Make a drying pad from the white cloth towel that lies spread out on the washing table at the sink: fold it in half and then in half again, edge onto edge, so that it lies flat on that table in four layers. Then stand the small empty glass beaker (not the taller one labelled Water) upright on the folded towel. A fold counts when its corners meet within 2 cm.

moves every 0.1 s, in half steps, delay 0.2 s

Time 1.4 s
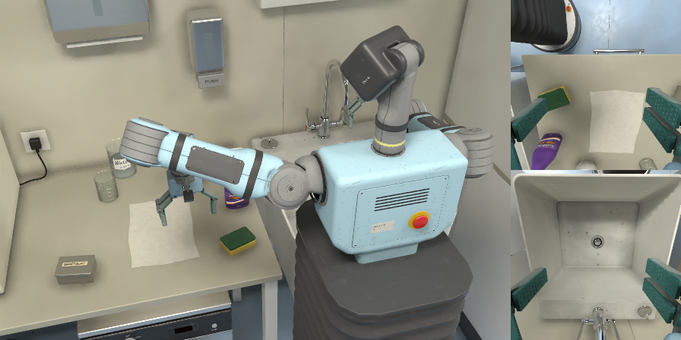C537 R586740626500600500403500477120e599701570 L453750530500600500403500477120e443658481

hold
L496500502501498501500
L485498507504494501500
L464494515509484505500
L437492520516474510500
L413494522522462512500
L396498520524450512500
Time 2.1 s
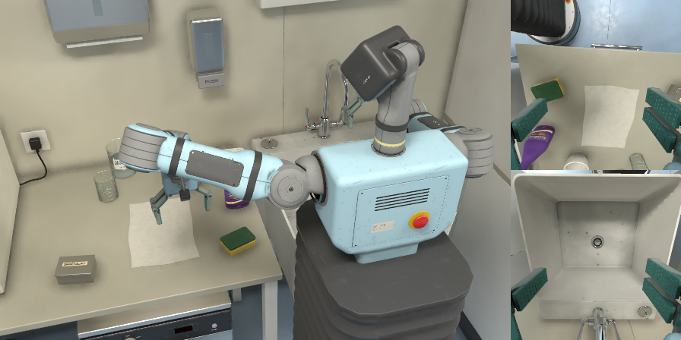C537 R586740626500600500403500477120e599701570 L445749533496600506406499466120e442663476

L384506514524436512500
L387522506523428511500e498612468
L401542497520422505500
L425564495514420497500
L456582497507422490500
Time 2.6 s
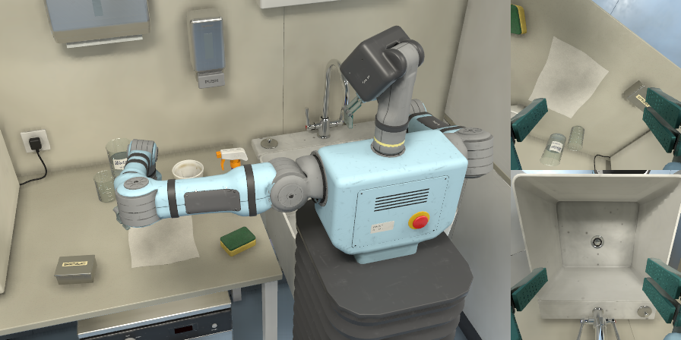C537 R586740626500600500403500477120e599701570 L417753535483596520441506420120e440690465

L490596507500424486500
L524596518495434485500
L552590530492444482500
L566574535490456482500
L569556535487466485500
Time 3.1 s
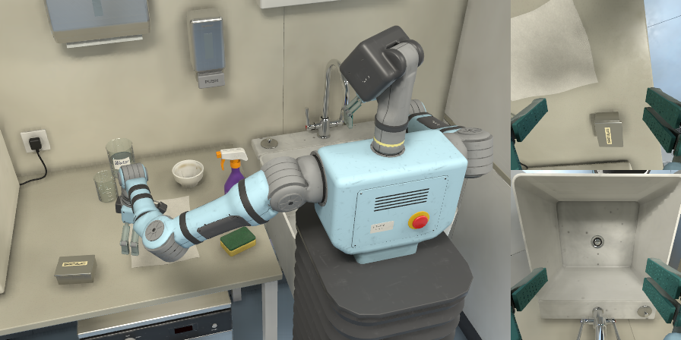C537 R586740626500600500403500477120e599701570 L416777538490599510501510400120e451722480

L562540531488476486500
L543522522493486490500
L523510511
hold
L500500500500500500500
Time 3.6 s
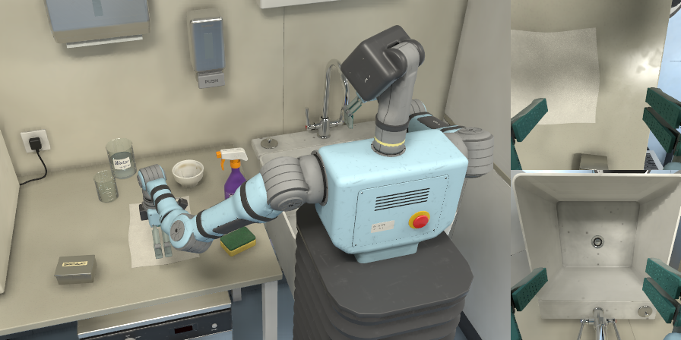C537 R586740626500600500403500477120e599701570 L430786545500600500522500402120e460731493

hold
hold
L501512501500502500469
L503528500500502500460
L504542498500502500460
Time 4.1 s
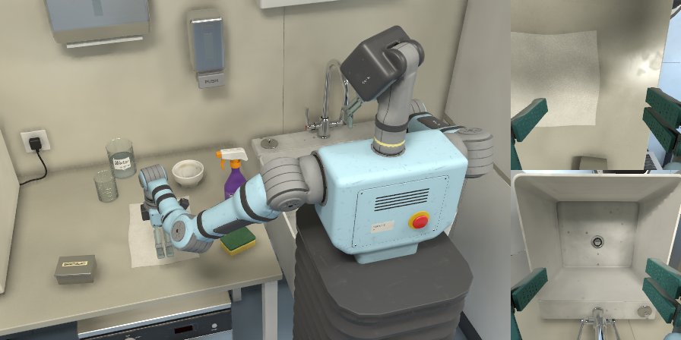C537 R586740626500600500403500477120e599701570 L430787545500600500521500402119e460731493

L504548498501504501460
L501546499500502503460
L501536499500500503461
L500526500
L503518500
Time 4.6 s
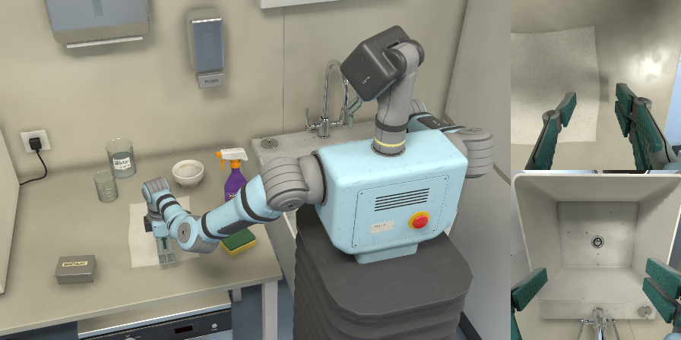C537 R586740626500600500403500477120e599701570 L430799545500600500519500402035e464734495

hold
L500502500500500500500
hold
hold
hold
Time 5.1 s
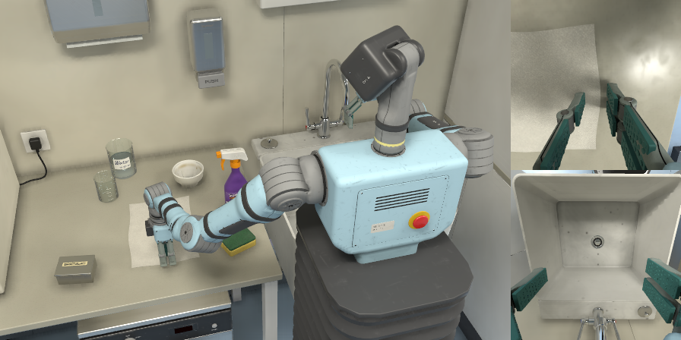C537 R586740626500600500403500477120e599701570 L431802545500600500519500402030e465735496

hold
L499502499
L499504499
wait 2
L501502499
hold
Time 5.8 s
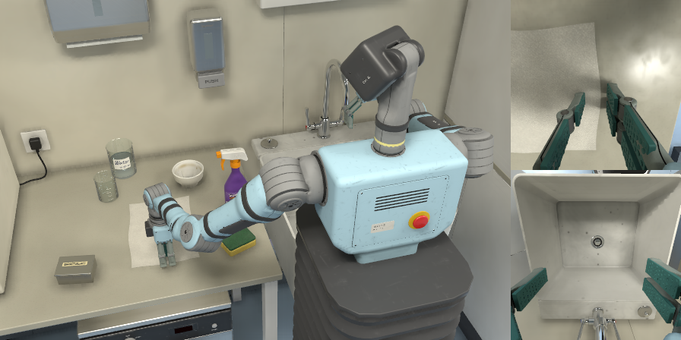C537 R586740626500600500403500477120e599701570 L430802545500600500519500402030e465735496

L501502499
L500502500
L500502500
L500502500
L501502501500500500494
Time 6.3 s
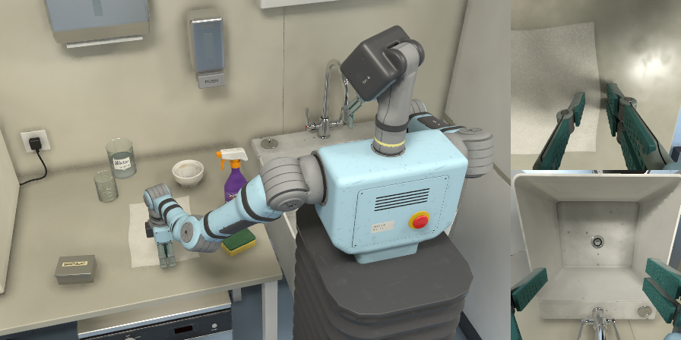C537 R586740626500600500403500477120e599701570 L430803545500600500519500402030e465735496

L501502501
L500502503500502500490
hold
L500500503500500500494
L500500503
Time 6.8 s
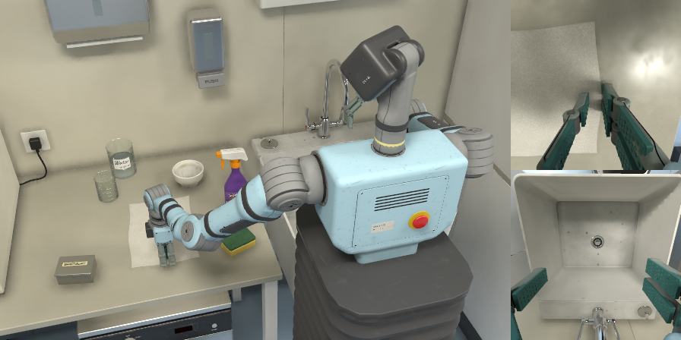C537 R586740626500600500403500477120e599701570 L430804545500600500519500402019e465735497

L500500503500500500496
L500500503
L500500503501500501494
L500500503
L500500503
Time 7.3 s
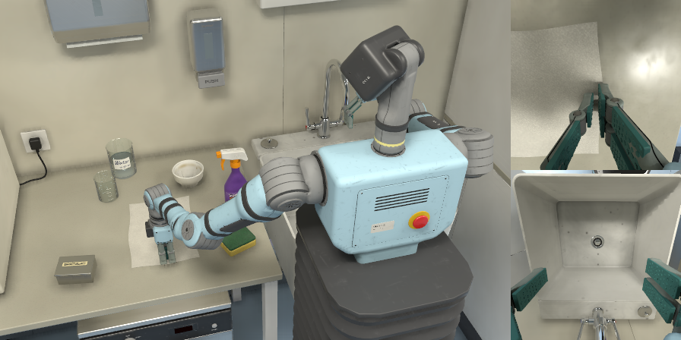C537 R586740626500600500403500477120e599701570 L430804546500600500519500402000e465734498

L499502501
hold
L500502500
hold
hold
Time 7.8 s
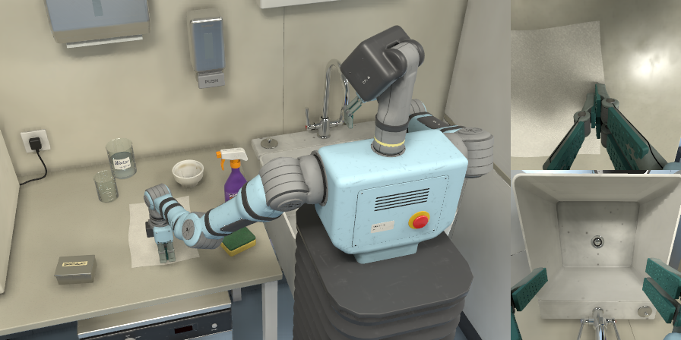C537 R586740626500600500403500477120e599701570 L430804546500600500519500402000e466734499

hold
L498498493499500499530
L496496490
L496496490
L497496492
hold
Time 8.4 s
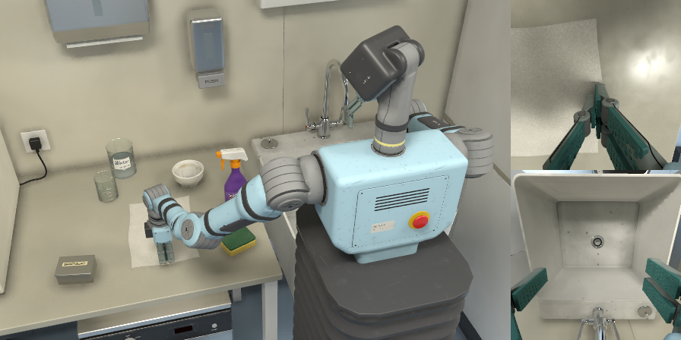C537 R586740626500600500403500477120e599701570 L430804545500600500519500402000e465734498

hold
L500500500
hold
hold
hold
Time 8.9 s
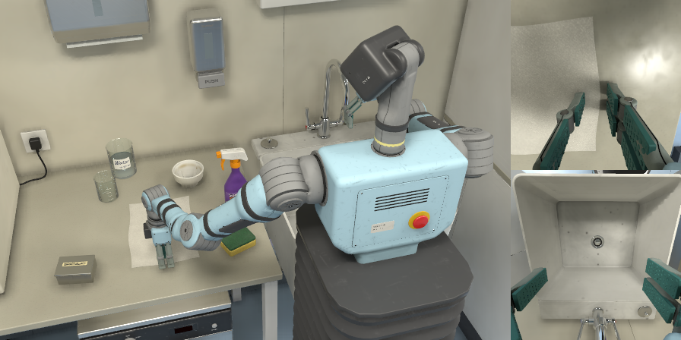C537 R586740626500600500403500477120e599701570 L429804544500600500519499402030e465734497

hold
L501502499
L501504499
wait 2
L500502500500498500500
L500504500
hold
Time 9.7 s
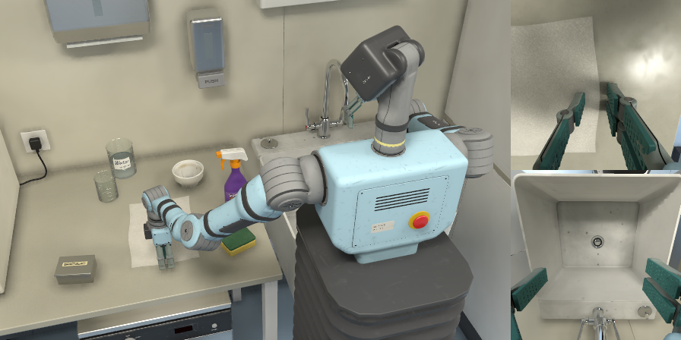C537 R586740626500600500403500477120e599701570 L429804544500600500519500402030e465734497

hold
hold
hold
L499504499
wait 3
L500504500500500500494
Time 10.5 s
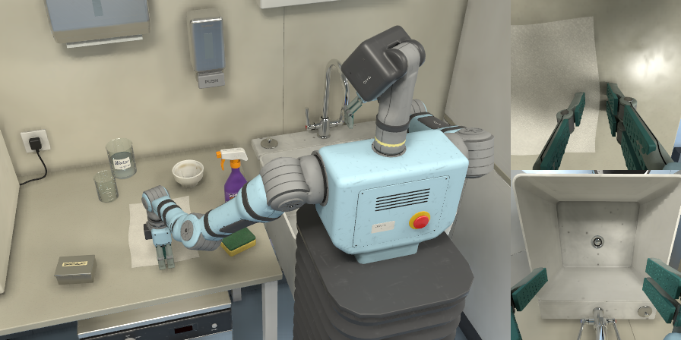C537 R586740626500600500403500477120e599701570 L429804544500600500520500402030e465734497

L499506501
L499504501499500499488
L500504500
L500504503500500500491
L500504503
L500504503500500500497
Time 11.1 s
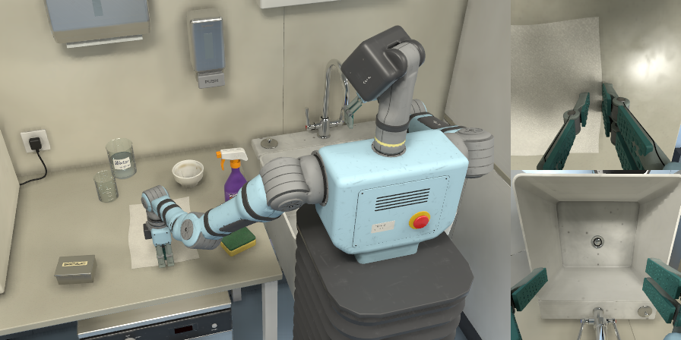C537 R586740626500600500403500477120e599701570 L429804545500600500519500402015e465734498

hold
L500504503499500499495
hold
L500504503
hold
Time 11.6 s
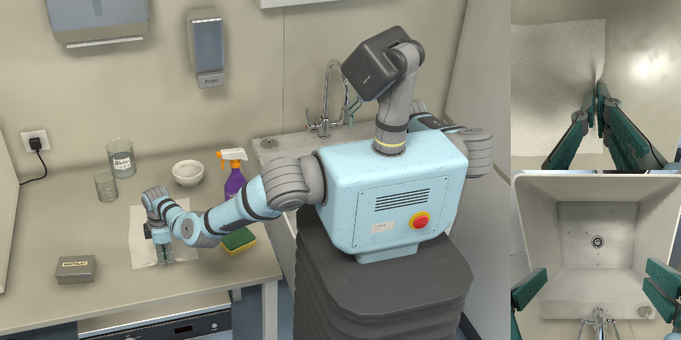C537 R586740626500600500403500477120e599701570 L429805545501600500519500402002e465733500

hold
hold
L501494496
L503486489
L504474476501500501500
L507464460
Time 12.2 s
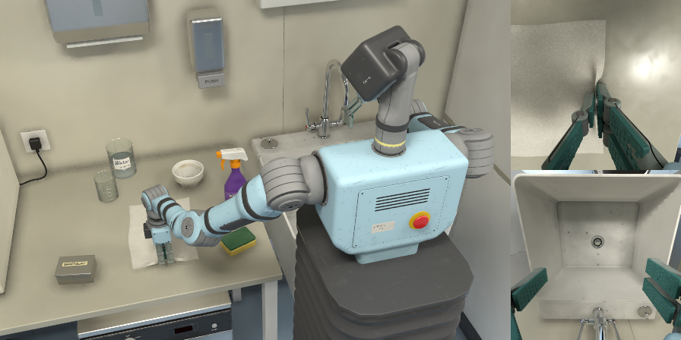C537 R586740626500600500403500477120e599701570 L429804545500600500520500402002e464734497

L513464440
L514470425
L515472418497502497500
L516474413
L516472416496500496500
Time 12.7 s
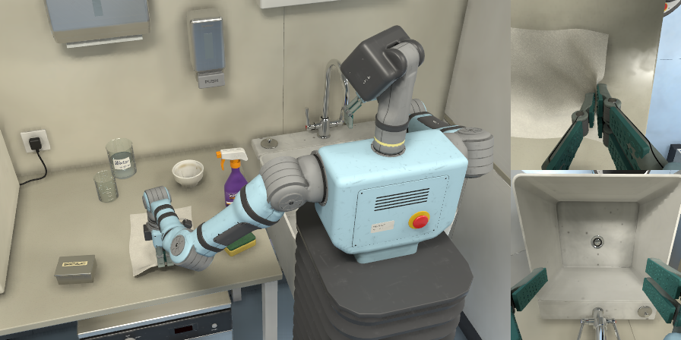C537 R586740626500600500403500477120e599701570 L432795531498600501519502402002e457731473

L516466419493500493500
L515458432486500492500
L514454442477500492500
L510462457477500492500
L505472472483500495500
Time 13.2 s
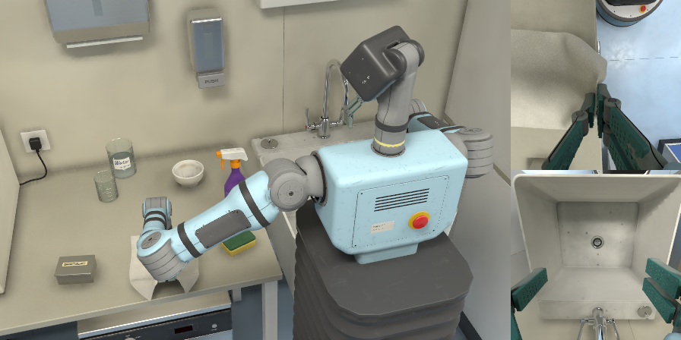C537 R586740626500600500403500477120e599701570 L436786511499600495519495402002e446707458

L502486486
L501494493496500499500
hold
hold
hold
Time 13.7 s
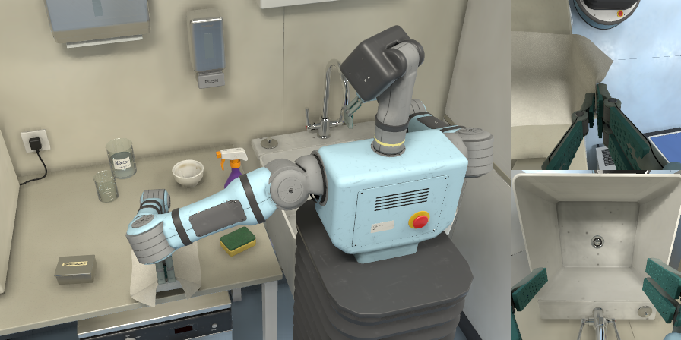C537 R586740626500600500403500477120e599701570 L437781506502599485519484403002e444703459

hold
hold
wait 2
L497492511501500499500
L496480527506500500500
L491470547511498503500
